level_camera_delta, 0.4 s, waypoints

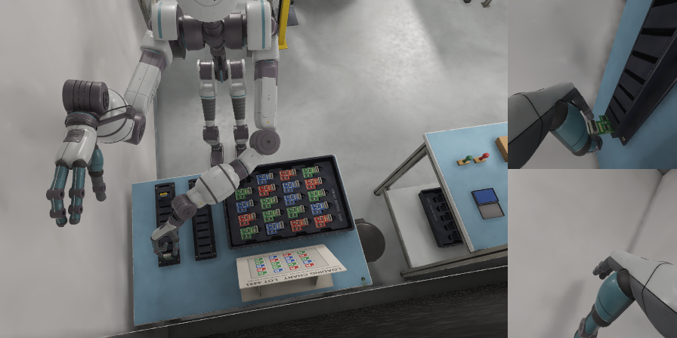R -344 678 209, 4 59 -81, 2 -81 -58, 119, tips 21 -14 152, 30 130 154, 6 130 154. L -357 1491 238, 12 69 -71, 99 -1 15, 24, tips 21 -27 153, 22 -89 155, 9 -54 93. Base. Camera 1582, 2 92 40, 100 -2 0

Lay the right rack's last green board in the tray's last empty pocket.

R500500500t500500500i500500500m500500500 L500501499500500500476t500491500i502512500m500500500 B500500500
